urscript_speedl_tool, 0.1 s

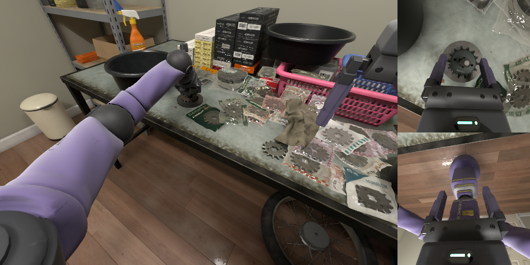R 184 116 133, 0 100 0, 83 0 -55, 68. L -34 280 531, 8 74 67, 99 0 -12, 62. Camera 329, 0 68 73, 100 0 0

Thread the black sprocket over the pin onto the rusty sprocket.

speedl(in_tool([0.000, 0.000, 0.000, 0.00, 0.00, 0.00]), a=5) # right
rq_move(0) # right
speedl(in_tool([-0.036, -0.003, 0.037, 0.00, 0.00, 0.00]), a=5) # left
rq_move(59) # left
